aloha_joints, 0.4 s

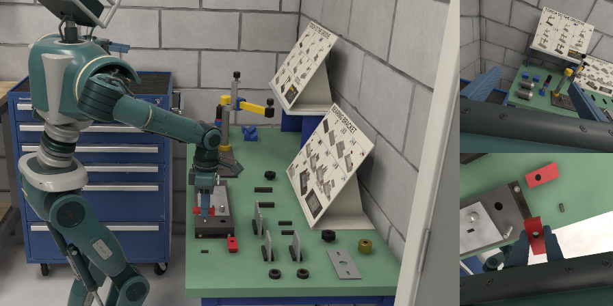R joints 67 122 -93 123 -92 65 39, 183 -520 93, -1 -1 -100, -62 -79 1, 24. L joints -2 37 56 126 -85 77 -19, 386 400 357, 87 -48 -12, -47 -88 8, 110. Torso joints 418. Base. Camera -507 -1571 750, 55 75 -36, 82 -58 4
[-0.031, 0.639, 0.970, 2.202, -1.476, 1.342, -0.334, 1.00, 1.170, 2.133, -1.616, 2.143, -1.609, 1.138, 0.682, 0.21, 0.418, 0.000, 0.000, 0.000]

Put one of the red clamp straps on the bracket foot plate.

[-0.031, 0.639, 0.970, 2.202, -1.476, 1.342, -0.335, 1.00, 1.152, 2.084, -1.581, 2.187, -1.623, 1.157, 1.463, 0.00, 0.418, 0.000, 0.000, 0.000]
